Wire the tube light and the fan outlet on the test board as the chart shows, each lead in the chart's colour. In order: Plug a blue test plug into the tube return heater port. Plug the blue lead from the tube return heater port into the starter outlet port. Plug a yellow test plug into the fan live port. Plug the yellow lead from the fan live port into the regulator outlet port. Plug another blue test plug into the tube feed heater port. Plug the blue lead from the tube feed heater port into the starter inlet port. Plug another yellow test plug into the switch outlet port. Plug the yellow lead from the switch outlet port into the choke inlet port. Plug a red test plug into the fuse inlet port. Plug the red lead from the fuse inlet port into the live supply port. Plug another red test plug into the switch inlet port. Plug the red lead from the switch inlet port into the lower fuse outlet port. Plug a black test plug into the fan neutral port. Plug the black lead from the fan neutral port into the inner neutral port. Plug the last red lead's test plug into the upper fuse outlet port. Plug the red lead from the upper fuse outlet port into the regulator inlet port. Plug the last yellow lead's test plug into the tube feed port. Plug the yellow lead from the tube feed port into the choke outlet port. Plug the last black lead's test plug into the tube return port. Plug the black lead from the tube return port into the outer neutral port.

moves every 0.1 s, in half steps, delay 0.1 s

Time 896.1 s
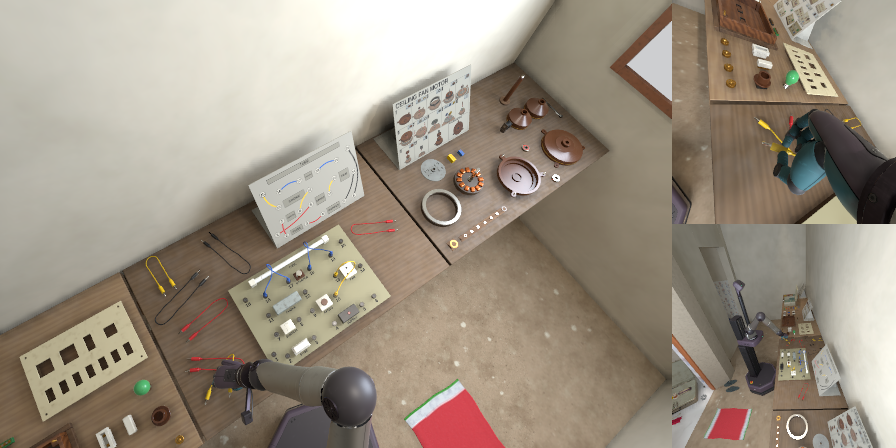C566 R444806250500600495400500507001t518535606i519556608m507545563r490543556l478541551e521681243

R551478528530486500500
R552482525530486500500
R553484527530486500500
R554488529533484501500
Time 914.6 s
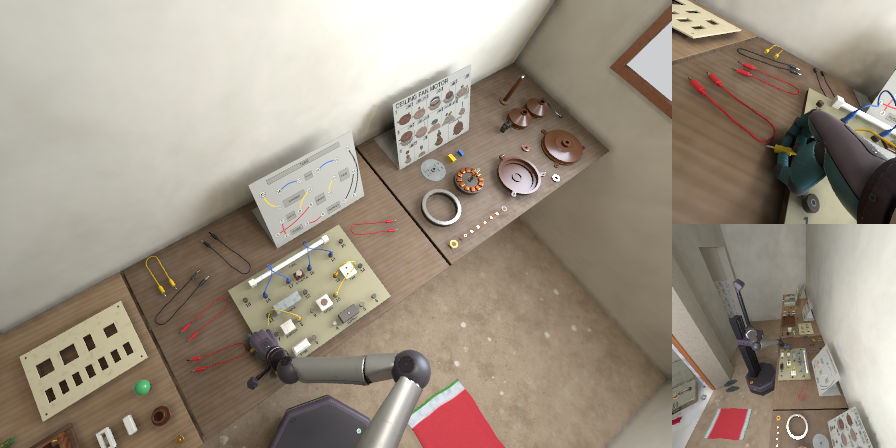C566 R455829277474596494444490582001t518534606i519556607m506544569r490540561l479540555e564742257

Rt500504499m500500497r500500497l500501498
hold
R501498497m500500497r500501498l500501498
R501494497
R502490499
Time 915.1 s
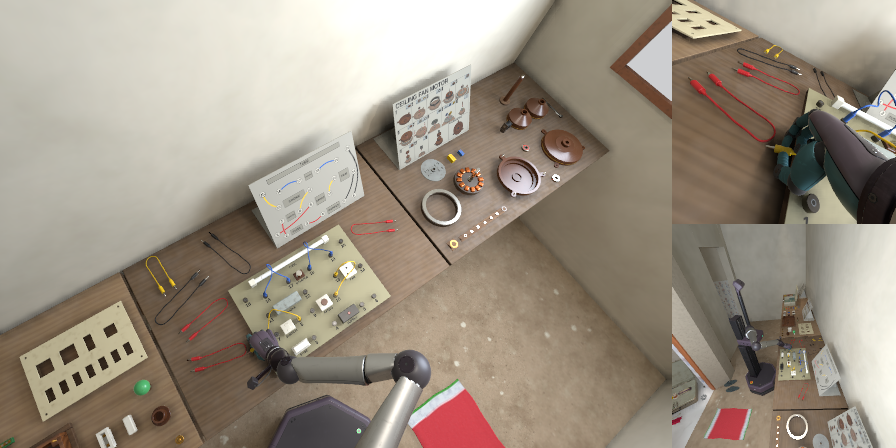C566 R455829276474596494444490582001t517534606i519556607m506544566r490541559l479541553e564741257

R500484500m500501499r500501499
R500478500
R498476496
R498480496e498484501
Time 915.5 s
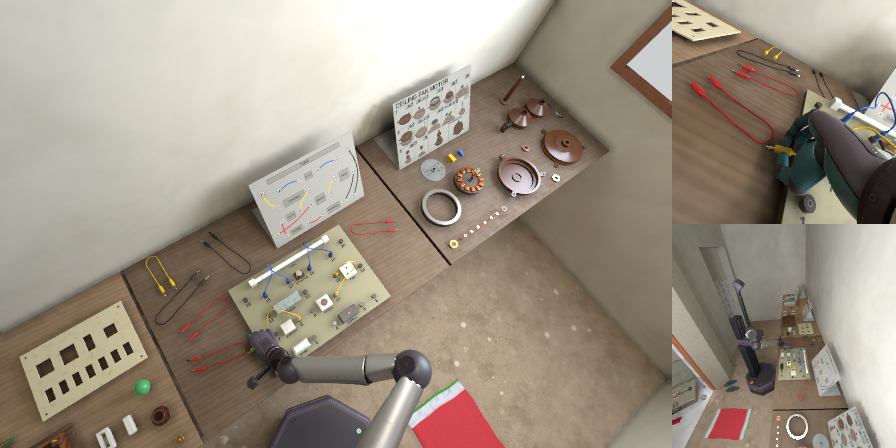C566 R455827277474596495444490582001t517534606i519556608m506545564r490542558l479541552e564738257

R501486497
hold
hold
hold
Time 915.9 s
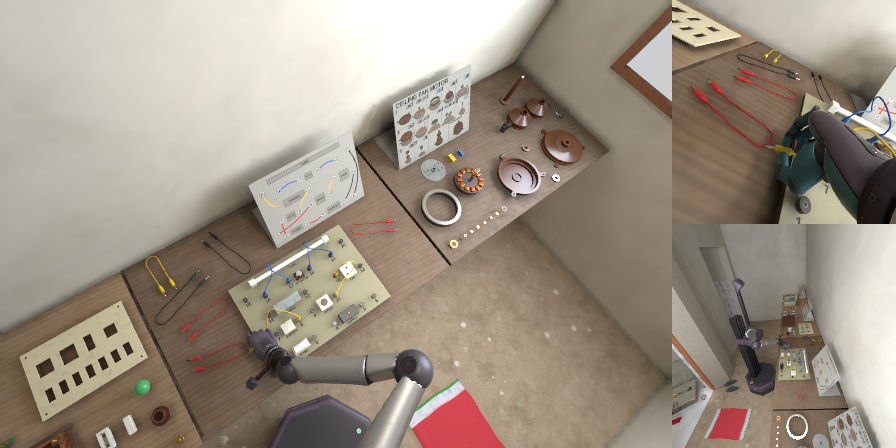C566 R455825276474596494444490582001t517534606i519556608m506545564r490542558l479541552e564737257

R499492498t501505498i501494498
R499486498t501510495i501490495m500500501
R500482500t502514492i502486492
R502482499t502513493i503488493m500500499r500501499l500501499
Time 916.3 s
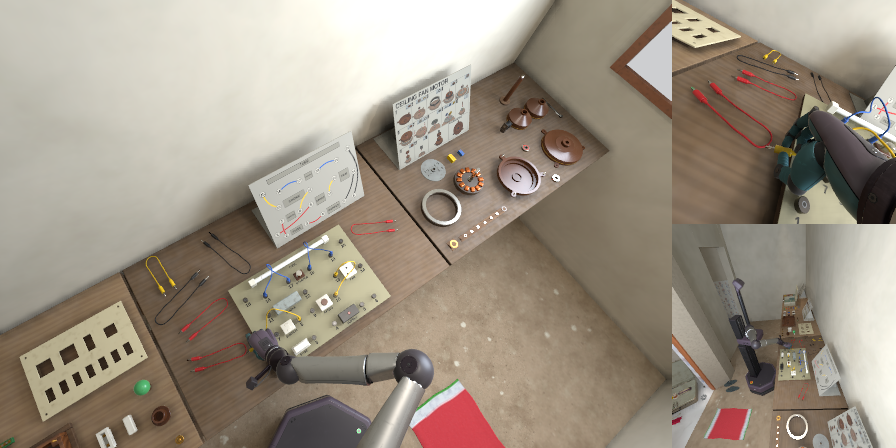C566 R455823276474596494444490582000t517535606i519555608m506545565r490542558l479541552e564735257

R502482499t501509496i502491496r500501498
R501484497t501507497i502493496m500501498l500501499
hold
Rm500500499
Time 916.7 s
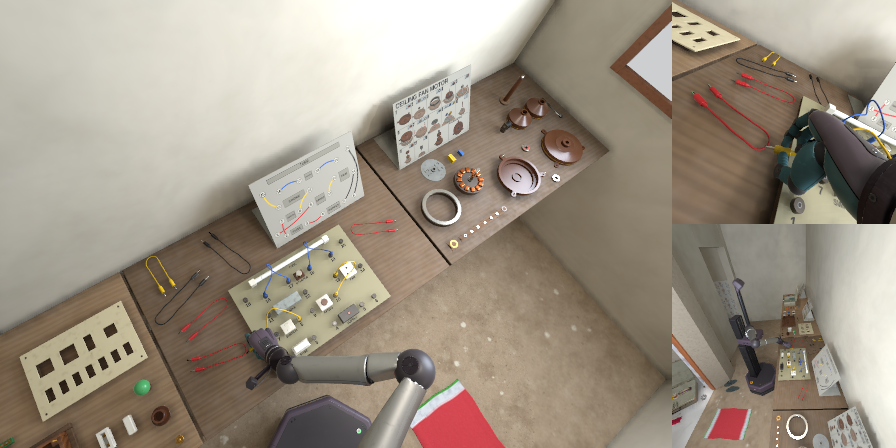C566 R455821277474596494444490582001t517534607i520555608m506545563r490543556l478542551e564733257

hold
hold
hold
R503486501503500497500
R503472503505500491500
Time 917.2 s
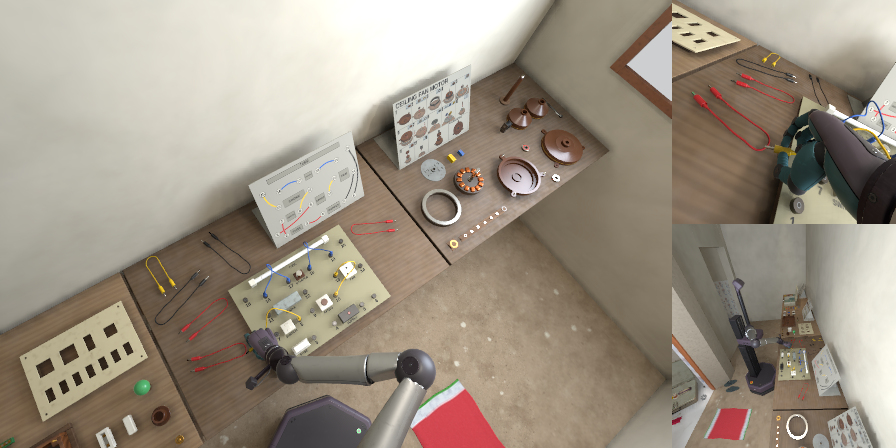C566 R455820277474597495444490582001t517534607i520555608m506545562r490543556l478542551e564732257

R508450508508500488500
R514436512512498482500e472400490
R520428517517498478500
R527430521519498472500
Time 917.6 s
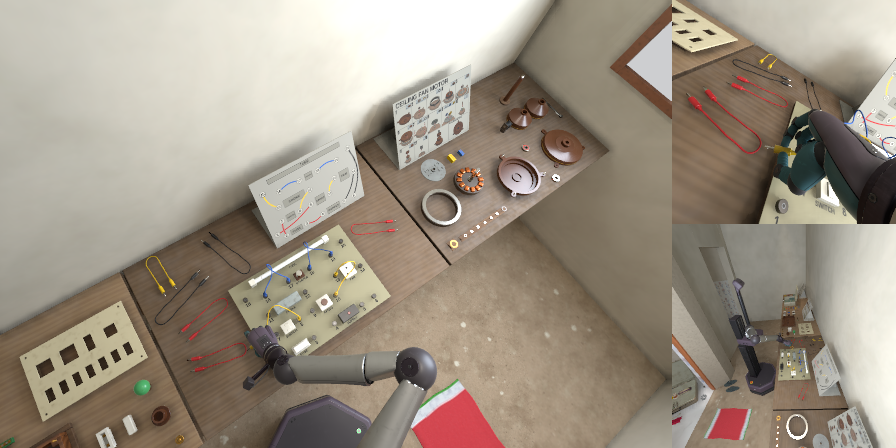C566 R457811279483599500442490581001t517534607i520555608m506545562r490543556l478542551e560718256

R532432530520498472500
R538440534520498470500e464396467
R544448538520498470500
R546456541520498470500
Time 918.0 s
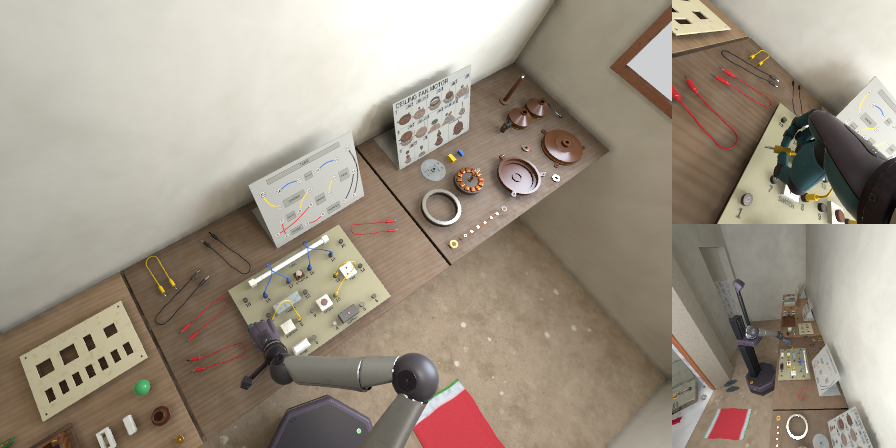C566 R464801285500599512440491579001t517534607i520555608m506545562r490543556l478542551e554700251

R549462542520498472500
R551466543520498472500
R554472544520500472500e484462478
R555478546522500471500
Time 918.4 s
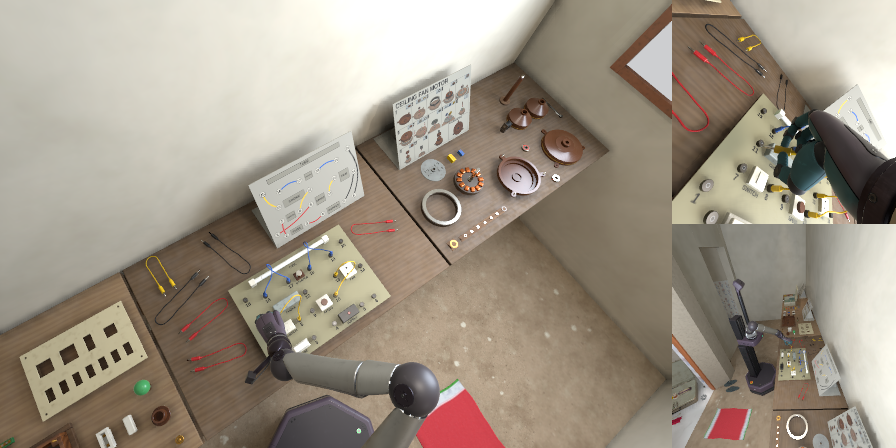C566 R473795292516596523438491578001t517534607i520555608m506545562r490543556l478542551e550690246

R554486551523500473500
R553490553521498473500
R552496556520498476500
R553502558518496477500e501508506
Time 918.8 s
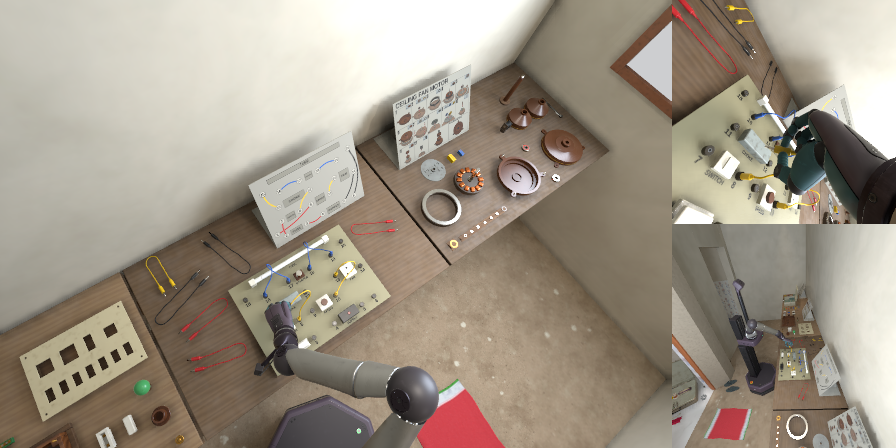C566 R482793302530589534436492576001t517534607i520555608m506545562r490543556l478542551e548688245

R552504560517496480500
R550506561516496482500
R548508562514498483500
R548512562516498482500e507526517
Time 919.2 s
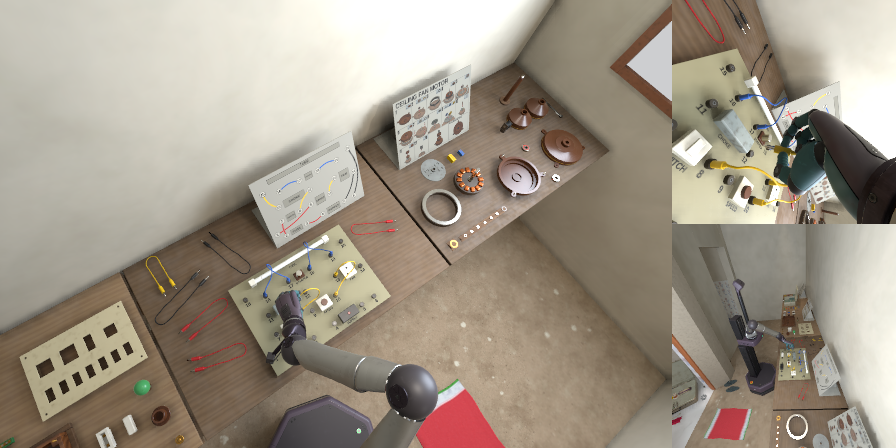C566 R491794312538582543433492574001t517534607i520555608m506545562r490543556l478542551e549690246

R545516564518498481500
R541524561521498478500t501508496i500492496
R528530549524498475500i500493496
R513538536529500470500i501492496
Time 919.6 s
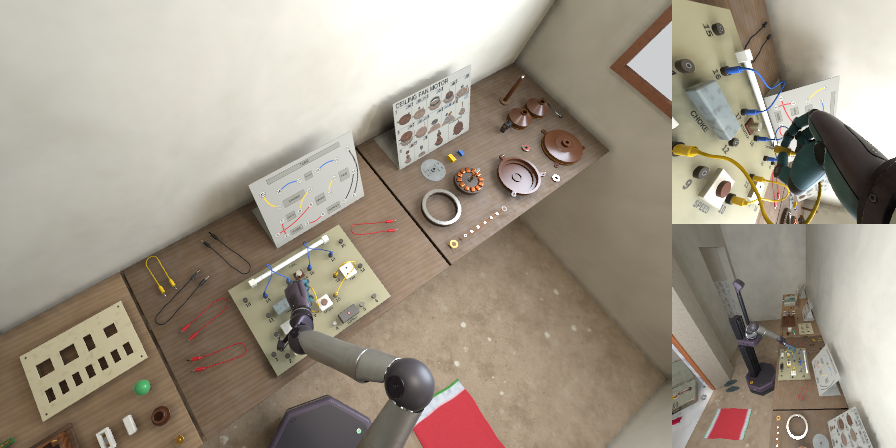C566 R498797323547571552432492573001t517534607i519555608m506545562r490543556l478542551e549696251

R499552518529502470500e459576557
R491562508528502473500
R490566502520502481500t501510495i500491494
R492560501512500488500t501511494i500489493
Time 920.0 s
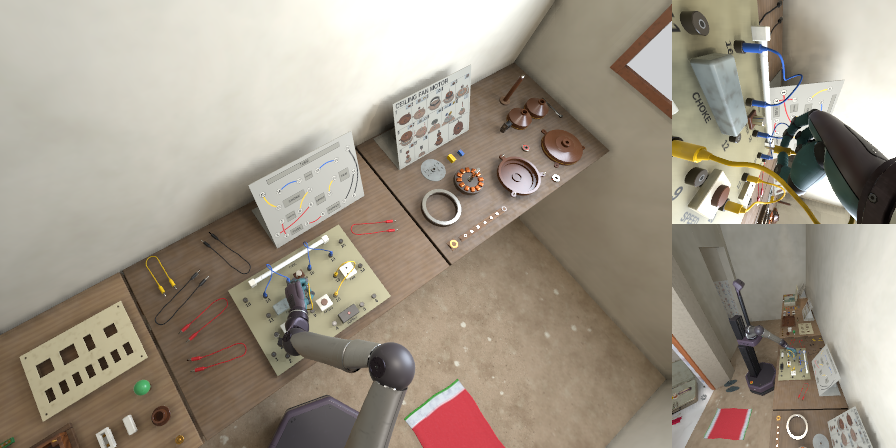C566 R498806326558555561431492572001t517534607i520555609m506545562r490543556l478542551e542708260

R496548500t501508497i500493496
R499536498503500497500
R501520497t501508496
hold
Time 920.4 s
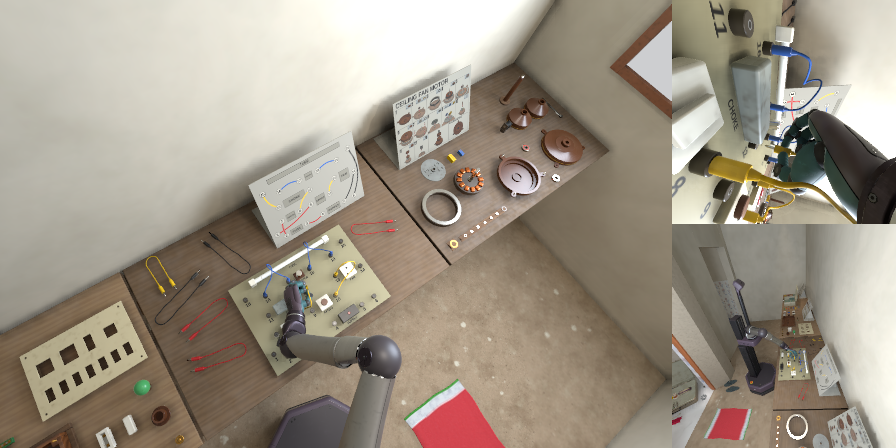C566 R497813327559552562431492572001t517534607i519555609m506545562r490543556l478542551e538715263

hold
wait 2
R500500496
R500502496e507508501
R500504496
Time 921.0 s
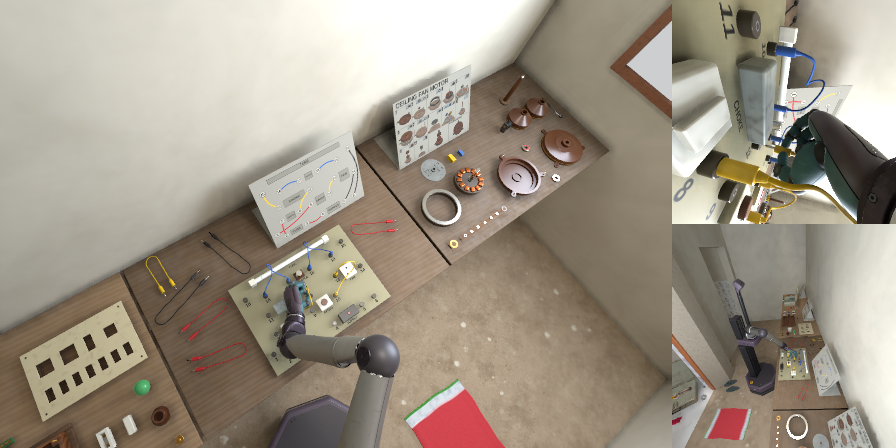C566 R497814326559551562431492572000t517535607i519555608m506545562r490543556l478542551e538715263

R501506497
R499506498
R499506498
R501506497
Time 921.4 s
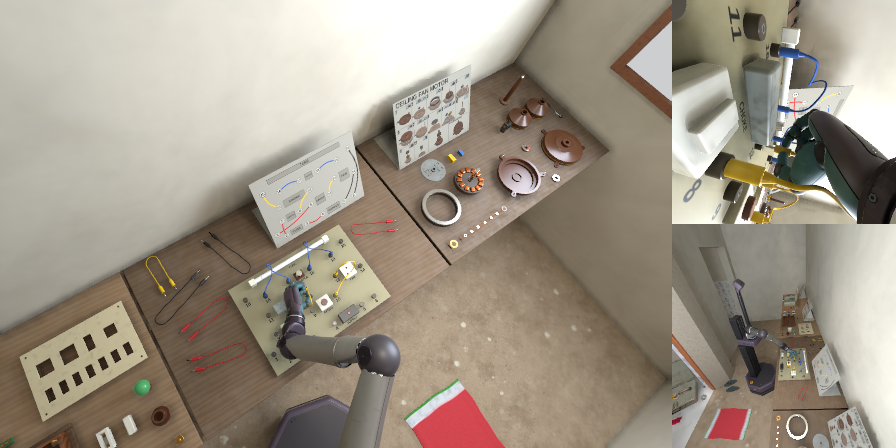C566 R497815326559551562431492572000t517535607i519555608m506545562r490543556l478542551e539717263

R501506497
R501508497
R499508498
R502508499
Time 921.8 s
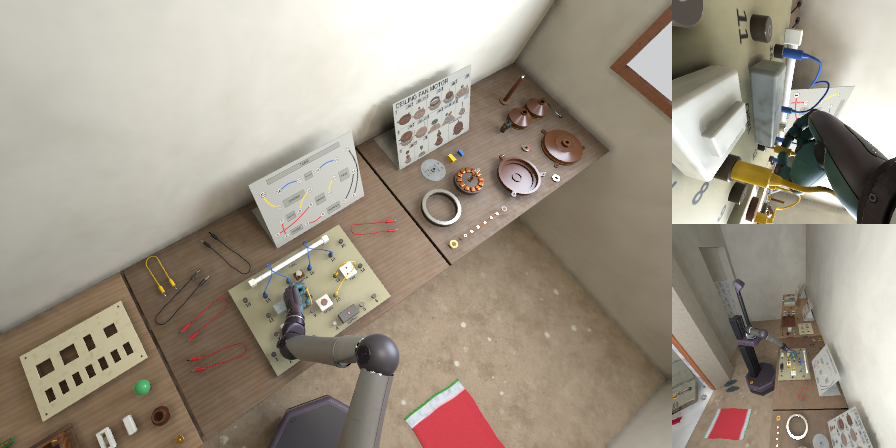C566 R497816326559551562431492572000t517535607i519555608m506545562r490543556l478542551e539718264

R502506499
Rt501508496i502492495
Rt501509495i502490494
Rt501511494i502489493
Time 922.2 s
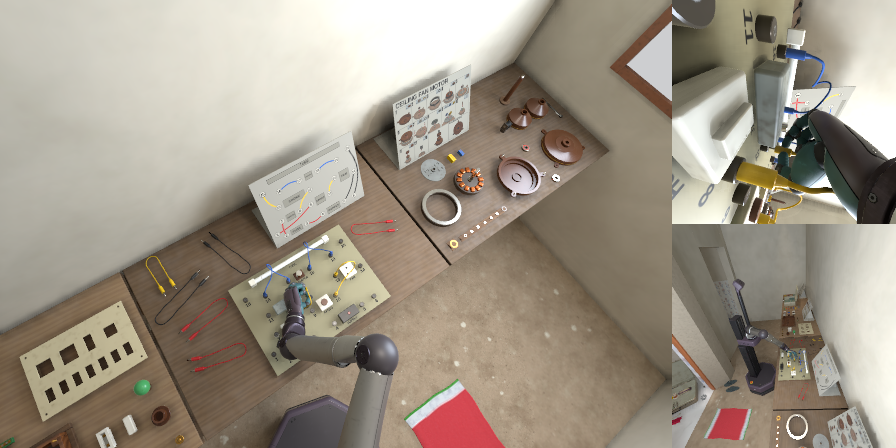C566 R497817326559551562431492572000t517535607i519555608m506545562r490543556l478542551e538719264

Rt501512494i502488493
Rt501514493i502487492
Rt502515492i501486491
Ri502486490
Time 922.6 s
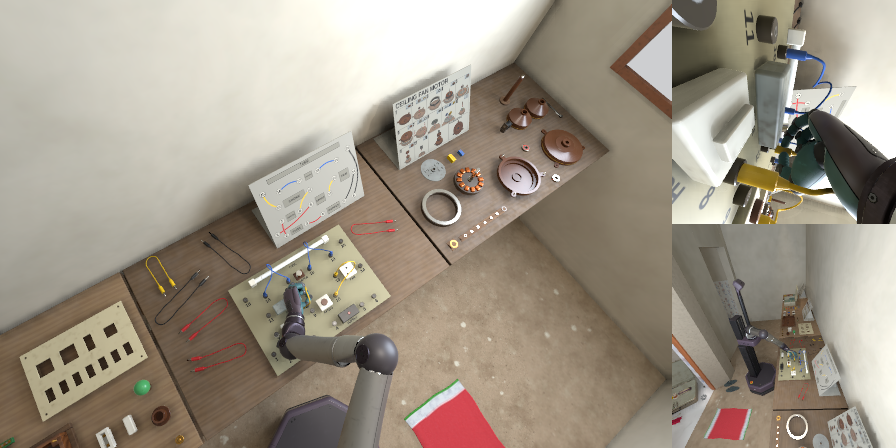C566 R497817326559552562431492572000t516535607i519555609m506545562r490543556l478542551e538719264

Rt502511495i502489493
Rt502507497i502492496l500500499
hold
hold
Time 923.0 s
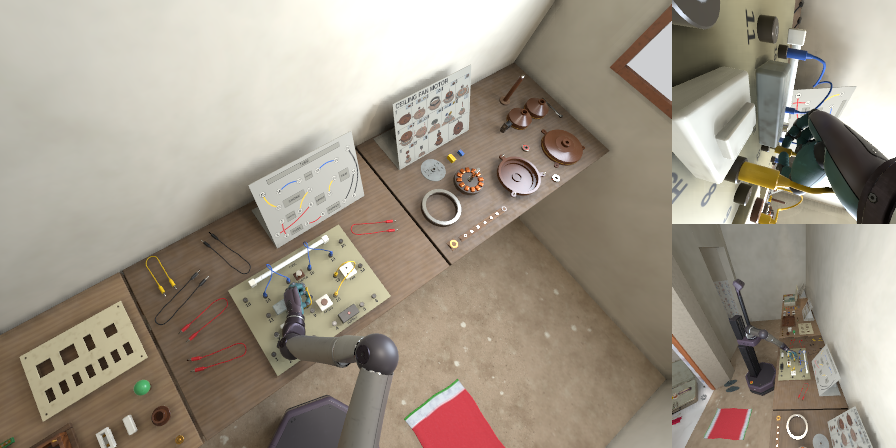C566 R497817326559551562431492572000t517535607i519555609m506545562r490543556l478542551e538719264

R502500499
Rt501508496i501491495
Rt501510495i501490493
Rt502511494i501488492
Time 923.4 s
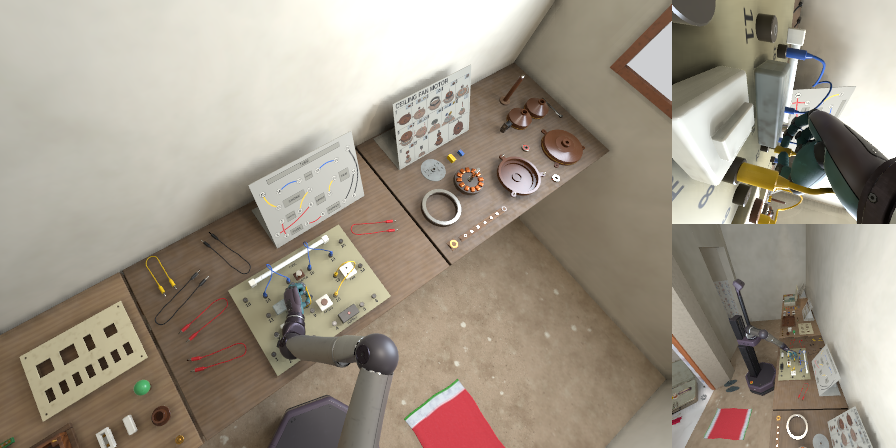C566 R497817326559551562431492572001t517535607i522555609m506545562r490543556l478542550e538719264

Rt502513493i500487491
Rt502514492i499486490
Rt502510495i502490493
Rt502507497i502492495
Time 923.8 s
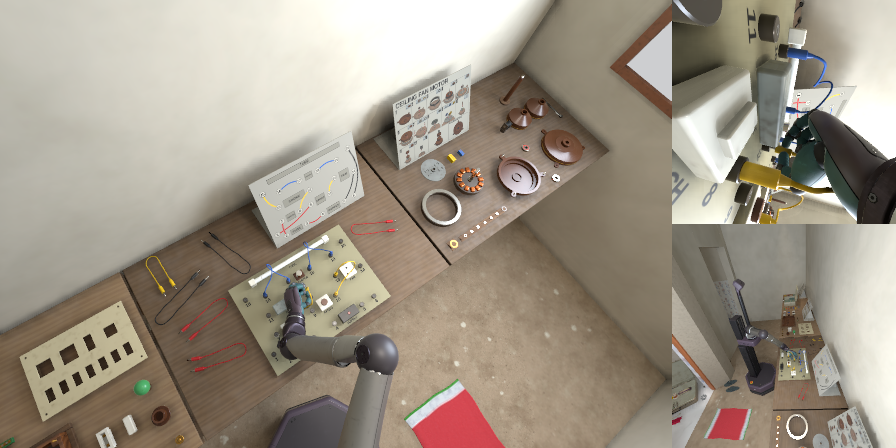C566 R497817326559551562431492572000t517535606i520556609m506545562r490543556l478542550e538719264

Rt501509495i500489493
Rt501512494i499487492
R501500497t501510495i498488493
R504502498t502512493i496487491
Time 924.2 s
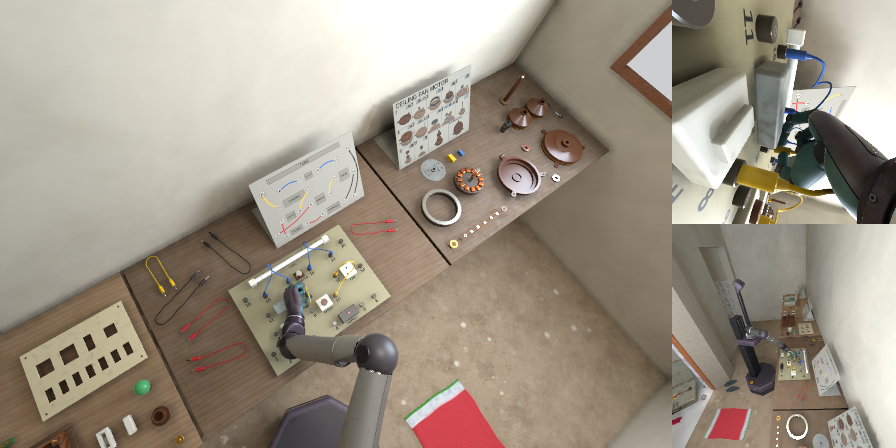C566 R497817326559552562431492572000t516535607i523556609m506545562r490543556l478542550e538719264

R504502498t504514492i499485489
R504506498t503516491i498484488
R502506499t504513493i500486490
Rt504512494i502487491
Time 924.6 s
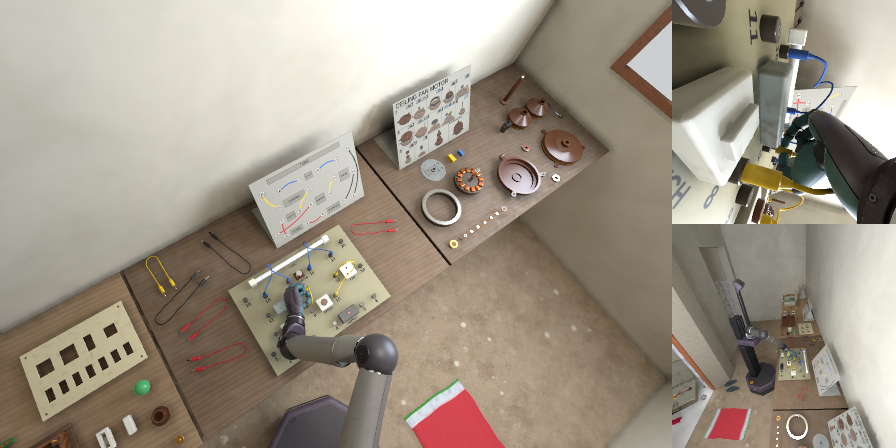C566 R497818326559551562431492572000t515535607i519556609m506545562r490543556l478542550e538719264

R501506497t504514493i502485490
R502508499t505516491i503484488
R502508499t505518489i504482487
R502508499t504520488i504481486
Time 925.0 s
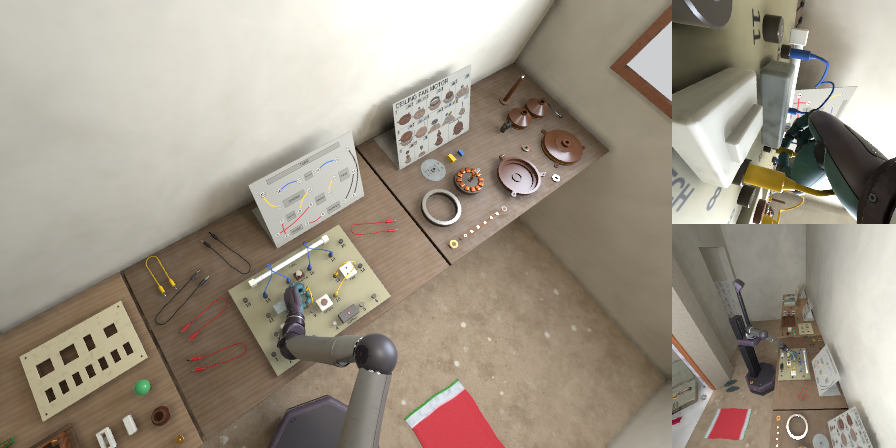C566 R497818326559551562431492572000t516535606i519555609m506545562r490543556l478542550e538720264

R501510497
hold
R503512497
R503512497
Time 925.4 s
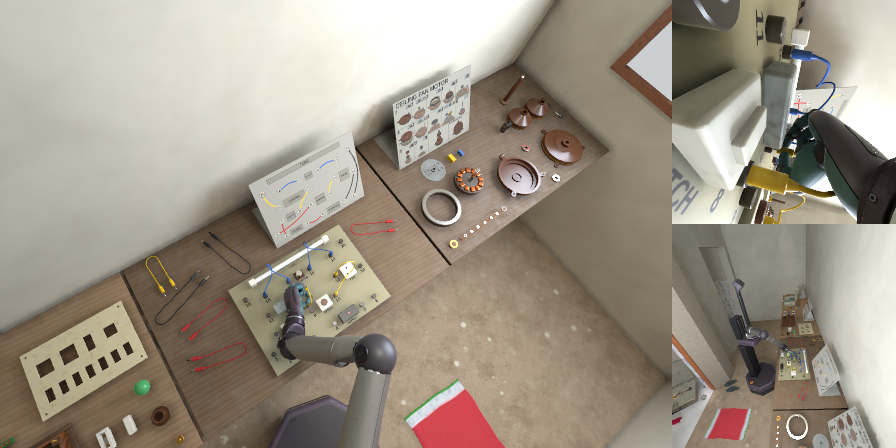C566 R497819326559551562431492572000t515535606i519556609m506545562r490543556l478542550e538720264

R501514497
hold
R502512499
hold
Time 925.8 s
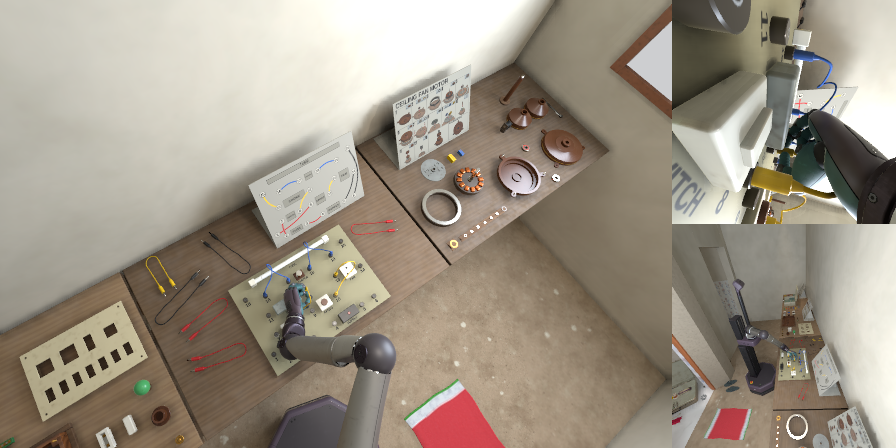C566 R497820326559551562431492572000t515535606i519556609m506545562r490543556l478542550e538721265

hold
hold
hold
R501506497497500503500
R501508497494500507500t506519490
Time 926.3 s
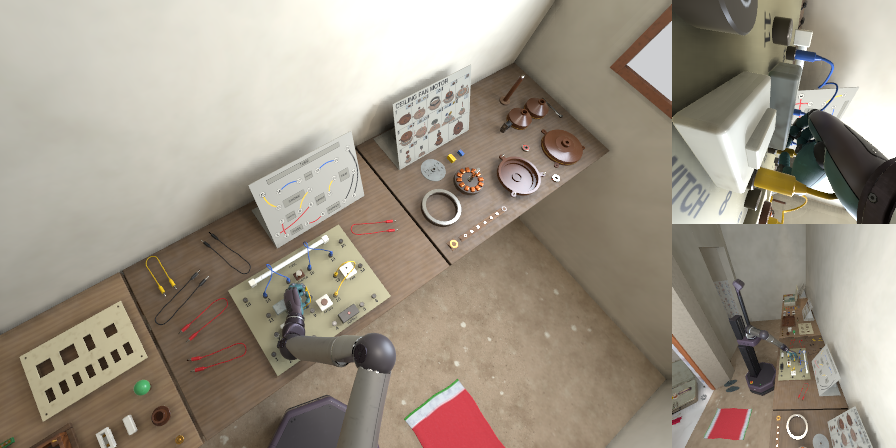C566 R497820326559551562431492572000t515535606i519555609m506545562r490543556l478542550e538721265

R501508497492500508500
R501508497491498508500
R501508497492498508500
R503510497
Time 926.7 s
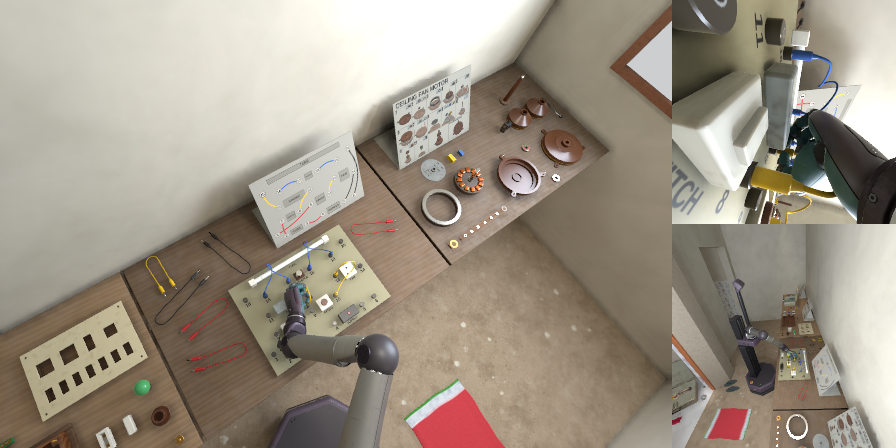C566 R497820326557556560431492572000t515535606i519555609m506545562r490543556l478542550e540720264

hold
R502512495
R502514495
hold
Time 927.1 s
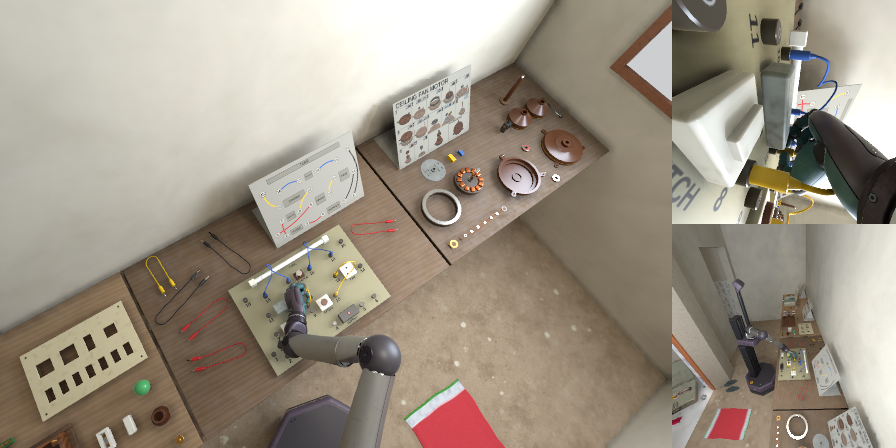C566 R497821326556557560431492572000t515535606i519555609m506545562r490543556l478542550e540720264

R500514496
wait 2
R501506497t504512494i503487492e504508500
R501498497t501502499i501497499
R501496497t500498500i500502500
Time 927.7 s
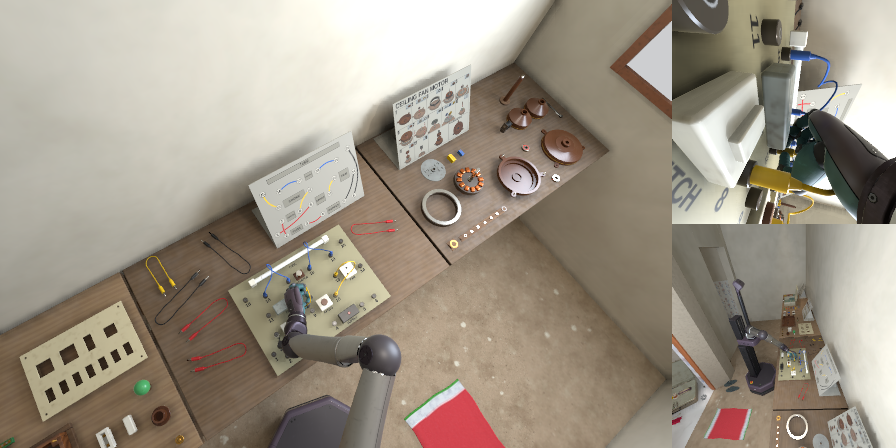C566 R497821326556558560431492572000t515535606i519555609m506545562r490543556l478542550e541720264

R501492497t500496500i500504500
R498490494t500493500i499509499m500499502r500499502l500499501
R494486492t501493501i498509499m500499506l501497503
R489480485t502499500i499505499m500498507r500498506l500499504
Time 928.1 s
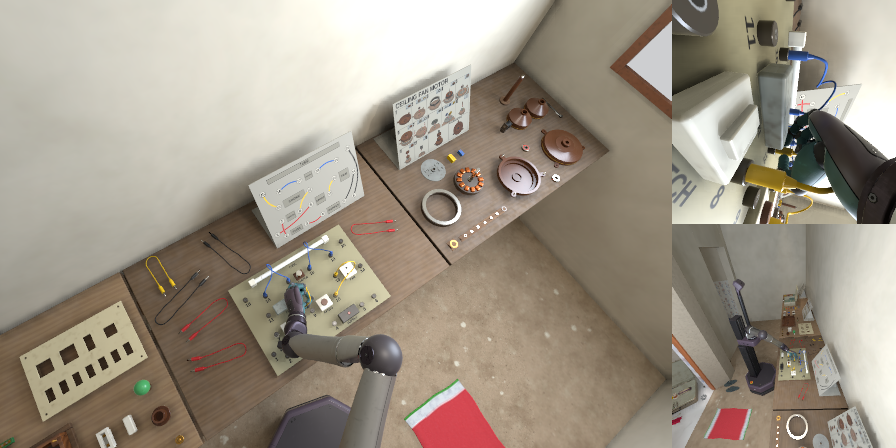C566 R497820325556558560431492572010t515528606i518563608m506544565r490542557l478541551e541719263

R482472479t502502500i500501500m500499507r500499504l501498504
R477460473i500499500m500500506l500499505
R474448470t501501500i500499500r500500502e490464491
R474442470m500501503l500500503
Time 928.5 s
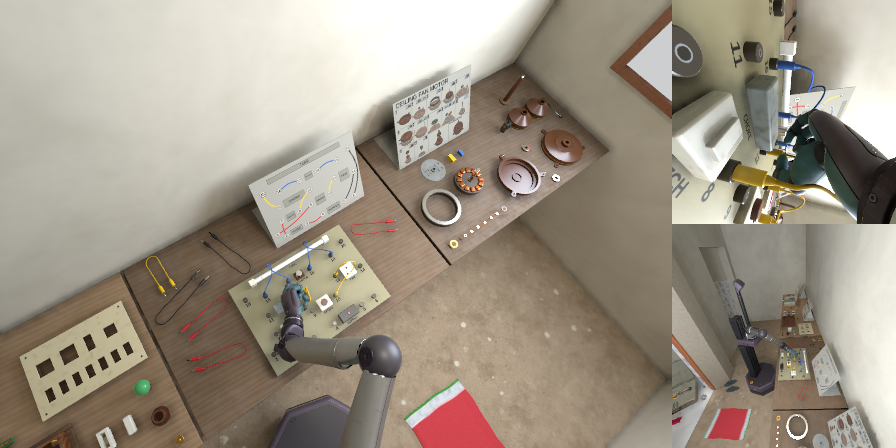C566 R493814322556558560431492572009t517530606i518564608m506543573r490541562l478539557e539714262

R476446473r500500502
R483462481r500500502l501500502
hold
Rr500500502
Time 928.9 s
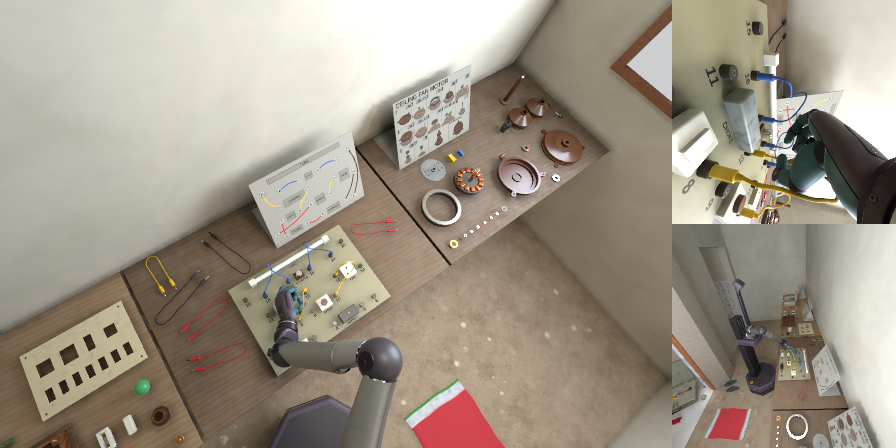C566 R490807319556558560431492572009t517530606i518564608m506544574r490541564l479539559e538708261

hold
hold
R488492488498502501500r500499501
R474484474497502503500e488492492
R451474456492504506500
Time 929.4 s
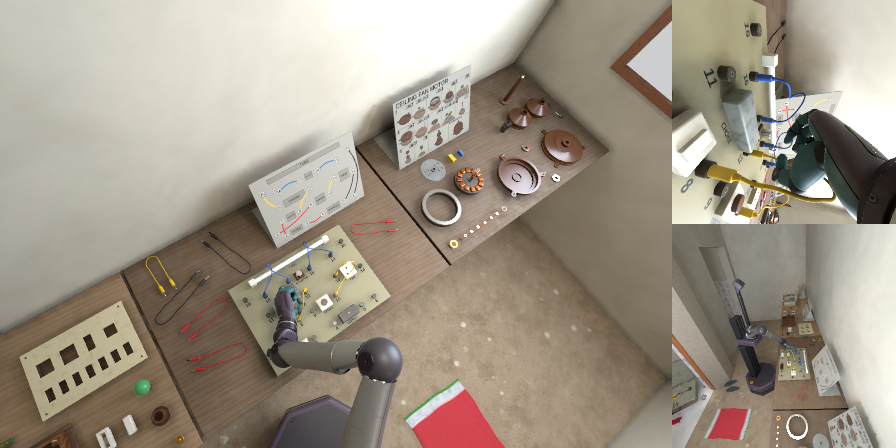C566 R490807318556558559431492572009t517530606i518564608m506544574r490541565l479539560e538708261

R436468442489504509500e472480490
R422464435485506511500
R417470433482506514500e464484498
R415478434481508517500
